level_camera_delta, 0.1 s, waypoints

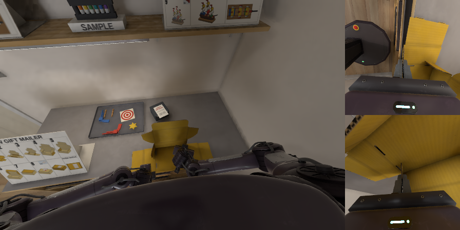R 82 729 254, 20 83 52, -95 3 32, 2. L -132 730 106, -3 97 24, -15 -24 96, 2. Base. Head -9 54. Camera 1587, 0 81 58, 100 0 0

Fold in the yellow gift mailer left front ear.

R514501502502468502498 L498502498499501500498 B500500500 E499499
